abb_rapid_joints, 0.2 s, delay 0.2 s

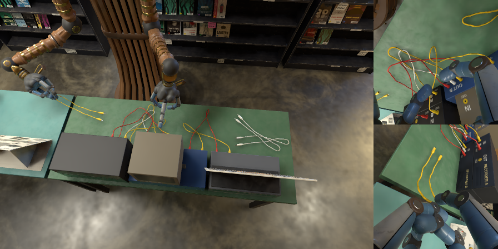R joints 12 -4 34 93 57 -107 -27, 472 -351 920, 36 75 -55, 93 -29 22, 0, tips 0 17 153, 11 0 177, 0 -24 111, -10 1 176. L joints 45 -8 -22 119 13 -101 -112, 512 327 956, 26 -17 -95, 5 98 -17, 26, tips 0 22 163, 146 0 157, 0 -23 163, -144 0 159. Torso joints 588. Base. Camera 1104 538 2061, -41 -6 -91, -9 100 -3
T_ROB_R: MoveAbsJ [11.6,-3.6,34.5,93.0,57.2,-106.8,-26.5], vmax, fine, tool0;
T_ROB_R: g_MoveTo 0.0;
T_ROB_R: Set_thumb [0.0,16.6,153.3];
T_ROB_R: Set_index [10.7,-0.2,177.1];
T_ROB_R: Set_middle [-0.1,-23.7,111.1];
T_ROB_R: Set_ring [-10.1,0.7,176.4];
T_ROB_L: MoveAbsJ [44.9,-8.3,-21.6,118.6,12.6,-100.6,-111.8], vmax, fine, tool0;
T_ROB_L: g_MoveTo 25.9;
T_ROB_L: Set_thumb [0.0,22.4,162.6];
T_ROB_L: Set_index [146.3,0.2,156.9];
T_ROB_L: Set_middle [0.1,-23.1,163.0];
T_ROB_L: Set_ring [-144.1,-0.2,159.3];
Set_torso [587.7];
Set_base [0.0,0.0,0.0];

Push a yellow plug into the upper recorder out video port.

T_ROB_R: MoveAbsJ [13.9,0.5,37.3,81.9,51.6,-107.0,-35.5], vmax, fine, tool0;
T_ROB_R: Set_thumb [0.0,19.6,149.5];
T_ROB_R: Set_index [0.1,-0.3,171.1];
T_ROB_R: Set_middle [-0.1,-25.7,113.1];
T_ROB_R: Set_ring [3.8,0.6,167.6];
T_ROB_L: g_MoveTo 26.3;
T_ROB_L: Set_thumb [0.0,22.4,162.7];
T_ROB_L: Set_index [147.2,0.2,156.6];
T_ROB_L: Set_middle [0.0,-23.2,163.0];
T_ROB_L: Set_ring [-146.7,-0.2,156.8];
Set_base [0.0,-0.1,0.0];
